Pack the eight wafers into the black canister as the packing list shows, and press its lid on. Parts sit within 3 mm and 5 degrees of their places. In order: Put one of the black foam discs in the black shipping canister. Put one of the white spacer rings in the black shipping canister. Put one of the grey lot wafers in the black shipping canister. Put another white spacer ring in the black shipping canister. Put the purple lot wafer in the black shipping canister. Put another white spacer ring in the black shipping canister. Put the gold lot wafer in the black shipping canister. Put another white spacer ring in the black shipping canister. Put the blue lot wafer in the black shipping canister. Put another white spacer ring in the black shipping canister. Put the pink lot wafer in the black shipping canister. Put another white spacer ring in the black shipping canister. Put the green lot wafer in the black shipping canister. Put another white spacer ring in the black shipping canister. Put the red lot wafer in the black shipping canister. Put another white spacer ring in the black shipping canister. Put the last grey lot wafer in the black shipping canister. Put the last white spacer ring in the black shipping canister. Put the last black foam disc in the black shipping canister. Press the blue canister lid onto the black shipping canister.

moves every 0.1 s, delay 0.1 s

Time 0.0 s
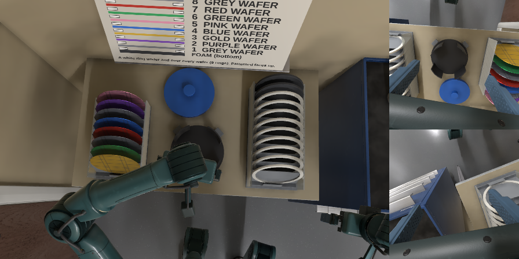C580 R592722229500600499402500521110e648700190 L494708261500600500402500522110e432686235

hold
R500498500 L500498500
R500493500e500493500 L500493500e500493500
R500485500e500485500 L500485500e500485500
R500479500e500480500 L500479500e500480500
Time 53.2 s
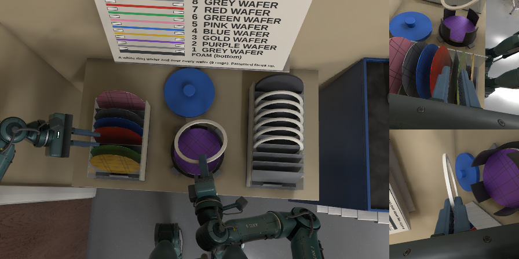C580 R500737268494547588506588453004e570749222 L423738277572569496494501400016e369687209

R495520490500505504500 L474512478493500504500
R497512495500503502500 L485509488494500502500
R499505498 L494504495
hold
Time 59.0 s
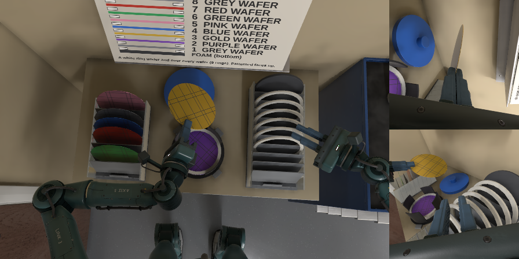C580 R570732287418539543546500589016e635691193 L495734289516542589536413535000e416732242

R531524486495471482500 L506520448493489483500
R517521493491478488500 L502519460497494487500e505521479
R504516498489486493500 L499515473499497491500e498512484
R498510500492493496500 L499509486
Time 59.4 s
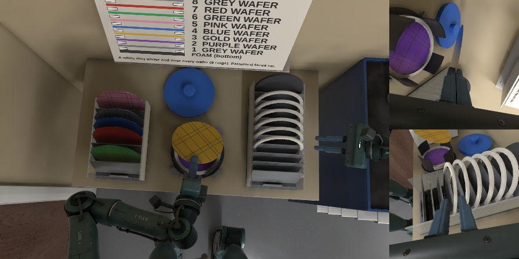C580 R582742282420560505508502600016e632693204 L497742267514547587509412546000e421742234

L500504495
L500500499500500499500
hold
R499500501 L500500500
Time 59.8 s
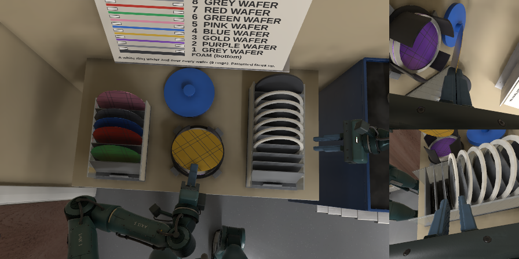C580 R582743281421562502506505600016e631694206 L497743266515547587507412546000e420743232

hold
hold
L501501500
hold
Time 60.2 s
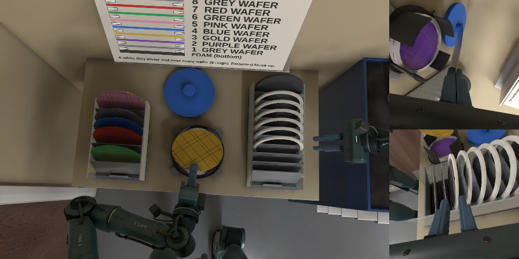C580 R582743282421562502506505600016e631694206 L497743266515547587507412546000e420743232

hold
R498502501497500500500 L500508500502500500500
R496504502494500501500 L500516501504500500500
R494506503491500501500 L500519502505500500500
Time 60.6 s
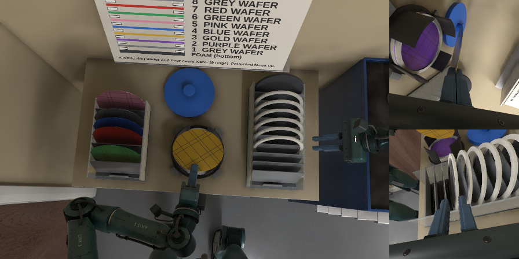C580 R580744282421561498506511599016e630694208 L497747267514543589507410543000e419743231

R492508503489500501500 L500520502505500499500
R491509503490500500500 L500521502505500499500
R491509502491500500500 L500520502506500499500
R490508501493500500500 L500519500506500499500
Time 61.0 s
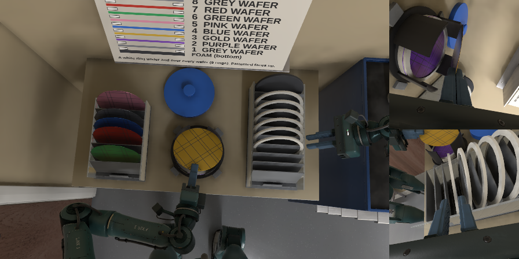C580 R576748283421560489506526596016e627697215 L497757267515535592506406535000e416745227

R490508500496500500500 L500517500506500499500
R490508499498500500500 L500515500507500499500e498501497
R490507498498500501500 L500514499507500499500
R491507498498500501500 L500513499507500498500
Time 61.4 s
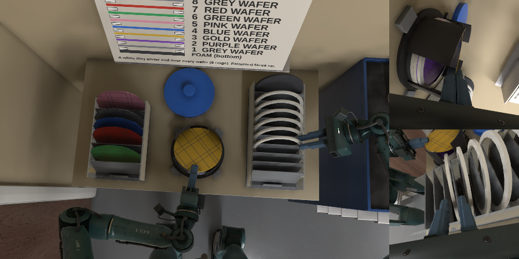C580 R572751283420559486506529595016e625698217 L497762267515526595505404526000e415746225

R492507498498500500500 L501514499507500498500
R495504499 L501512499507500499500
L501509499505500500500
L501505500503501500500
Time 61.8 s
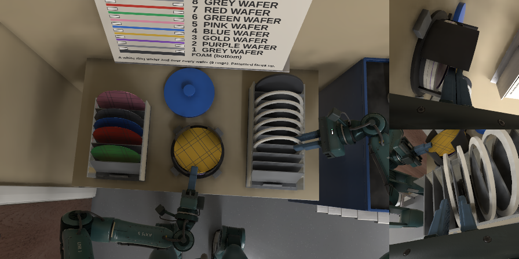C580 R570753282420559485506531595016e625699218 L497767266515516597503401516000e415747222

hold
hold
hold
R500500500500500500484 L501500500499500500516
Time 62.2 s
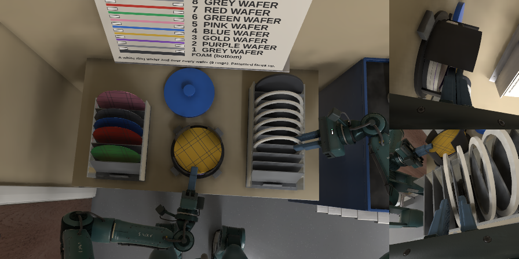C580 R570753282420559485505531595014e625699218 L497768266516515598503401515000e415747222

hold
L500500501
hold
R500496500501501501500 L500500498497501500500
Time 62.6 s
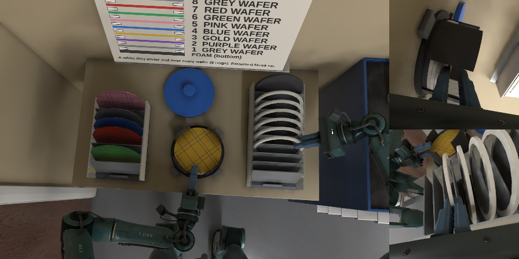C580 R570752282420558486506531595004e625699218 L497768266516516597503401516016e415747222

R501489500503501504500 L499500494491501501500
R502482501503502506500 L498499489485500503500
R503477502503502507500 L498499486482500503500
R502470504503502509500 L498496487482501503500e499498503
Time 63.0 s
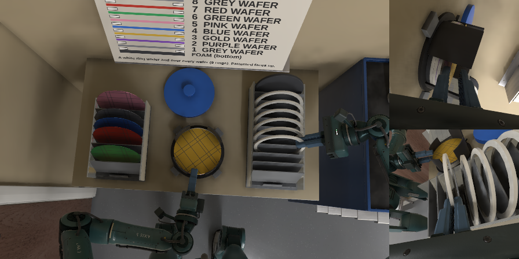C580 R571745283416553490506527596004e627698215 L497768262516535592505406535016e414747221

R502464507503503510500 L498488492484502503500e499494509
R495460510503503512500 L499479498486505503500
R484456512504503514500 L499471503488508502500
R470460512504506516500e501497499 L498469516492510504500
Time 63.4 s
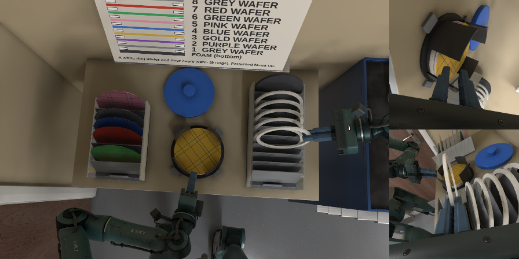C580 R566726288406534498506523597004e627697214 L496757262521557580514418555016e412743227

R459469511502510516500e502501495 L497473536498511509500
R458482511497516514500e503506491 L494477551505511512500
R462495514492523513500e505506486 L489480557509510513500
R467503515489528512500 L483479557513511513500
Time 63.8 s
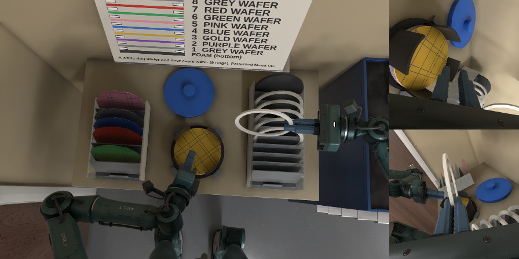C580 R549719293404515524527532591004e629698211 L492747284524554581538418543016e406730238

R470509514487529510500 L478477556516513512500
R473510513486529509500 L474474554519515513500
R474511511486528508500 L471471550522518515500
R475511509485527508500 L469471544524521516500
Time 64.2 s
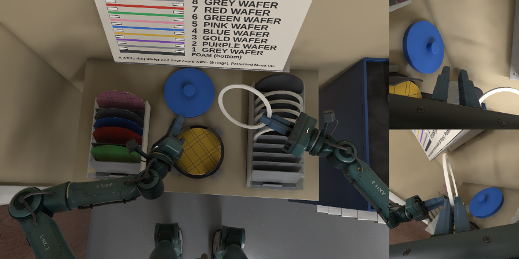C580 R538722298418512555553552568004e629702208 L483737305533538587559420512016e392714237

R475509507485527509500 L467472536525523517500
R474507504486526509500 L467476526524525519500
R474506501486526510500 L467483517523526521500
R475504497486525511500 L469491508520527521500
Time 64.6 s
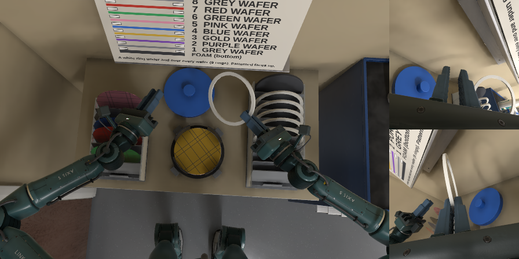C580 R525726300447518583563574525004e622713215 L466726318560519578574449456016e380702227

R475504492486524512500 L470497501518528522500
R474503485485524513500 L470501495516528523500
R473503476484524515500 L470505491514528524500
R473504468484523516500 L469508487511529524500
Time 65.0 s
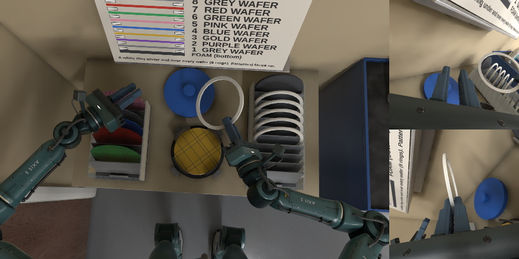C580 R513727291473531591547587485004e602730225 L453726316580529552557488419016e376695222

R474506462485521516500 L468511483509530524500
R475510458485520516500 L463513480507530525500
R477516457486518516500 L457516477503530525500
R481522463490515514500 L453519476499527523500
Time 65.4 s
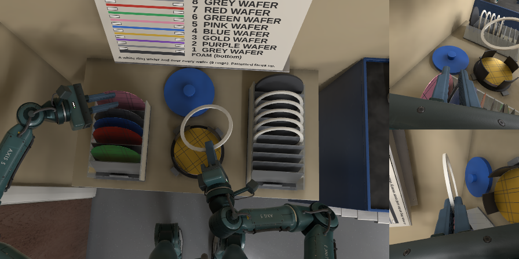C580 R503731275488544589520589459004e576745226 L437731308582553522521508403016e376691224

R487526473495513511500 L453521477494521518500
R491526482498509507500 L461520481490515513500
R495520490500505504500 L476517487489510508500
R497512495 L489511494491505504500
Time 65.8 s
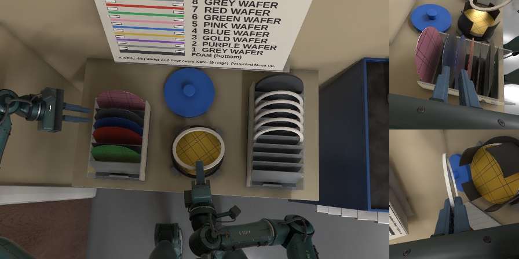C580 R499741266495547588503588453004e568752218 L420739300572570496496499400016e378691228

R499505498500501500500 L497505498495502502500
hold
hold
R500508501502500500500 L503502500498500500500
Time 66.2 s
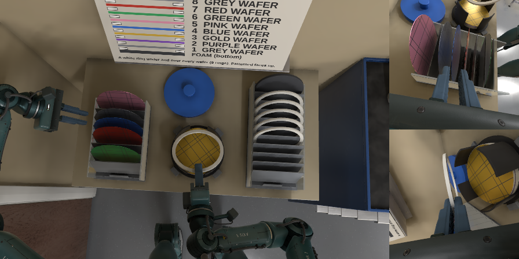C580 R499742266496547588502588453004e568752217 L419741299570571492494494400016e379691230

R500516502504500500500 L504505501495500500500
R501520502505500500500 L506508502492500500500
R501521503506500501500 L507509502490500501500
R500521502506499501500 L507509502490500501500
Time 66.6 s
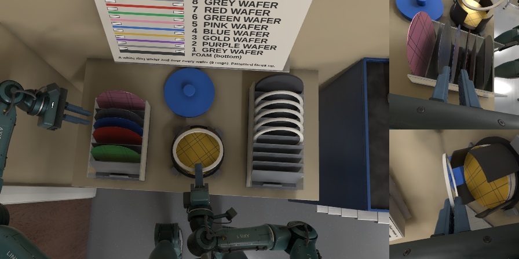C580 R499751267496539592501592461004e573753213 L422744300570569483494481402016e383692235

R500520502505499500500 L508509501491500501500
R501519502505500500500 L508509500493500500500
R500517501506500500500 L508509499496500500500
R500515499508500500500e505500498 L508509497497500500500
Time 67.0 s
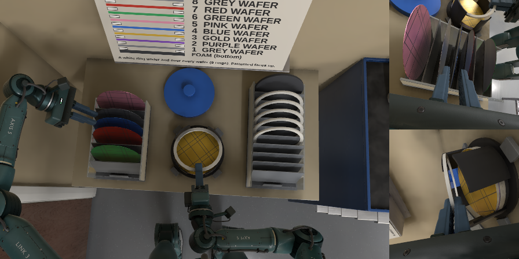C580 R499758267496532595502595468004e576754210 L425748300570568477494473404016e388695240

R500514498508500500500 L509508497497500500500
R501513499508500500500 L508507497498500500500
R500513499508500501500 L507506497499500500500
R500511499507500501500 L504504498499500500500
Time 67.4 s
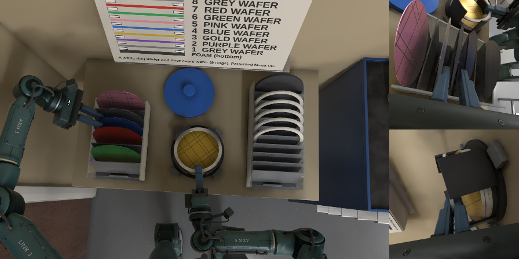C580 R499765267496518598501598482004e578754209 L428751298570567474494469405016e388696240

R500508499506499500500
R500505500
R500502500501500500500
hold
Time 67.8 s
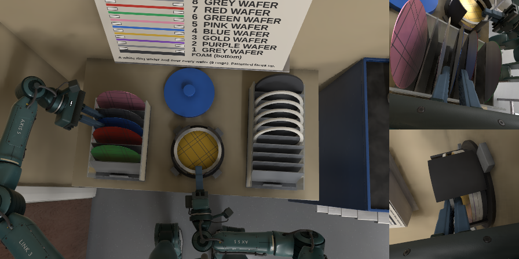C580 R499767267495514599501599486004e578754208 L429751298570567474494469405016e388696240

hold
R500500500500500500515 L500500500500500500484
R500500500500500500512
hold
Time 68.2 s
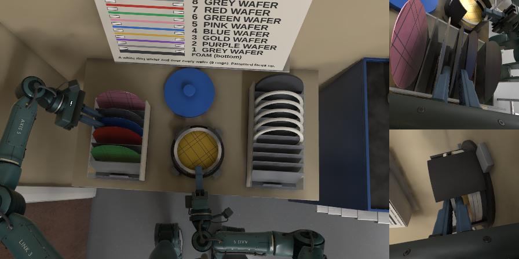C580 R499767266495514599501599486016e578754208 L429751298570567474494469405002e388696240

hold
R501500500498500500500 L500499501
R501500497493501500500 L499491500502499498500
R500500492487501499500 L498480500505498494500
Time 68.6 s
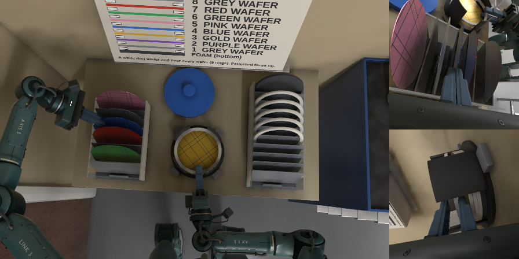C580 R499767266496521598501598479016e578754208 L428748299572566476494471404000e388696239

R500499487484500499500 L497472500507498492500e487490487
R500498485483500499500 L497466500508498491500
R501494488482499499500 L498455499511498489500
R500487493481498499500e495498507 L503449498514498487500
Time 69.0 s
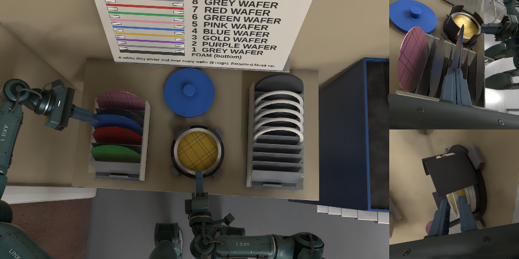C580 R499765260495543590503590457016e577755206 L427734298580558486494484401000e381692232

R500477498484495499500 L523453497511496484500
R502469506490491499500 L545464497504492482500
R509462520498485495500 L555482504496482482500
R517459533506481490500 L553499511489473482500
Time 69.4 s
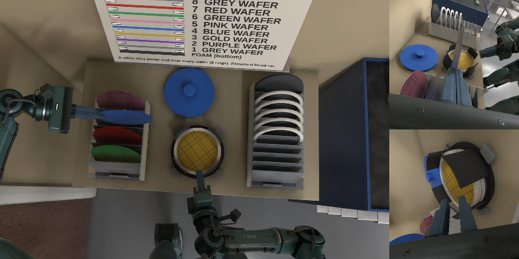C580 R501753264485557581514582445016e579751214 L444719299592538504507492401000e376691224

R524463544513479485500 L548509515485468483500
R531472550519479482500 L541514516484466485500
R538476551523478480500 L536516516483465486500
R541478546525477479500 L533515515482466486500
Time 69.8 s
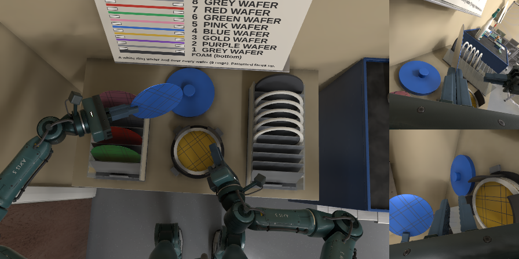C580 R516738287469538587554583483016e603733222 L464724306585521548552461424000e375696220

R544479537525475478500 L531513513482466486500
R546481527525474478500 L530511510482466486500e514520518
R548484516524474477500 L529510505482467486500
R550487507522473476500 L530511499481467486500
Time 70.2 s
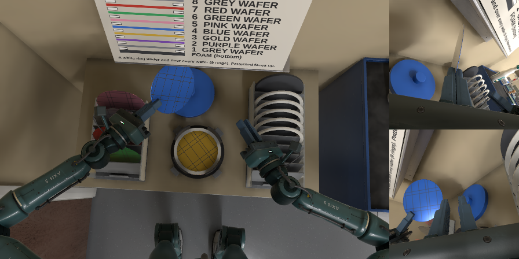C580 R534731297448522583574560530016e626710210 L476728310561522576568436465000e381704227

R550492499519473476500 L530508491481468485500
R551498494517472476500 L530508480481469484500
R551504490515471475500 L530509467482470483500
R552509486512470474500 L529509455482472482500
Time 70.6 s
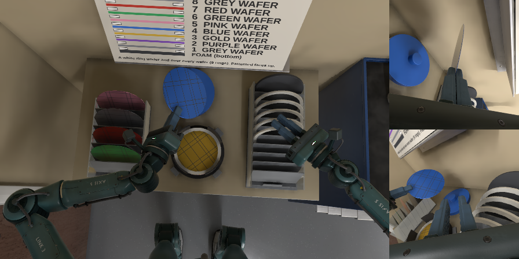C580 R560730295424528558563513576016e634695197 L491732298524538589551417522000e401721240

R550514484509469474500 L524510447484476481500
R548518484505468475500 L519513443487480481500
R539522487499469478500 L512518447492485482500
R527523492493472483500 L505520455496490484500e513526478
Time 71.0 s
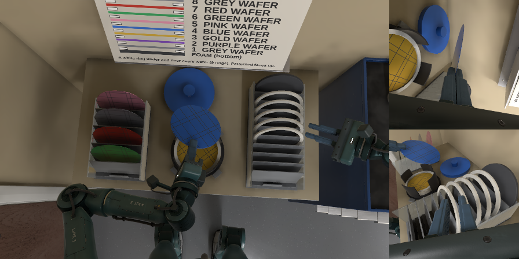C580 R579737289418551527527493596016e633693200 L497737277512548587521413545000e421739238

R513520497489480489500 L501518466499495489500
R502515501488488494500 L500513477500498493500
R497509501492494498500 L500507489500499496500
hold
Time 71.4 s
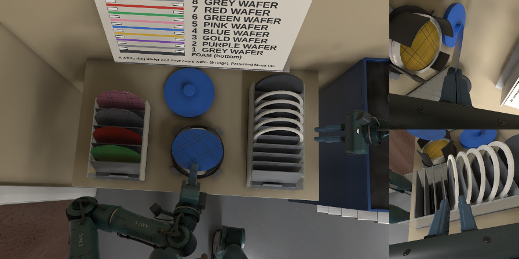C580 R582743288421561502506505600016e628695213 L497743266514547587507412546000e421744231

hold
L500500500
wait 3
R499501501
hold
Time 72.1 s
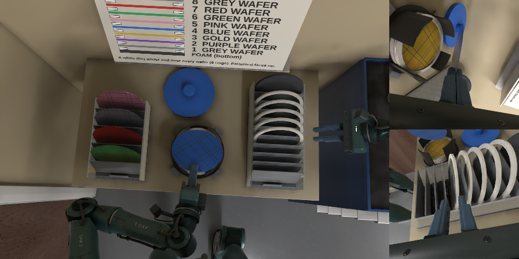C580 R582743288421561501506506600016e628695213 L497743266514547587507412547000e421744231

hold
hold
R499502500498500500500 L500507501502501500500
R496504501495500500500 L500515502504501499500
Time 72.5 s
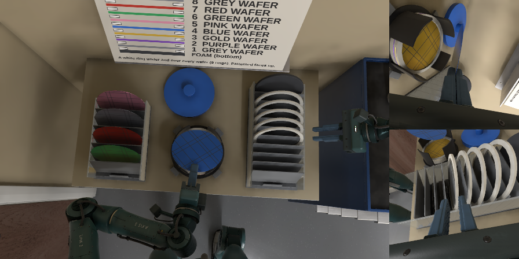C580 R581744289421561500506508599016e628695214 L497745266515545588508411545000e420744231

R493506503492500500500 L500519502505500499500
R492507504489500501500 L501520502505500499500
R491508504489500501500 L501520502505500499500
R490509503491500500500 L500519502505500499500
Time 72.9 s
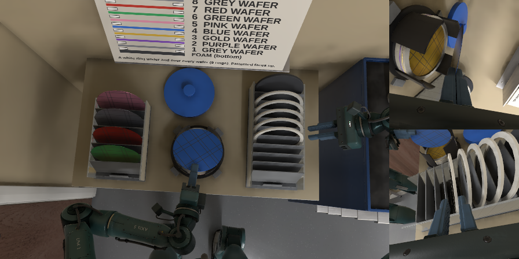C580 R578747290420560491506521598016e624697220 L498753267515539591506408539000e416745227

R490508501494500500500 L500518501506500499500
R490507499496500500500 L501517501506500499500
R490508498497500500500 L501514500507500499500e498501497
R490508498498500500500 L500513499507500499500
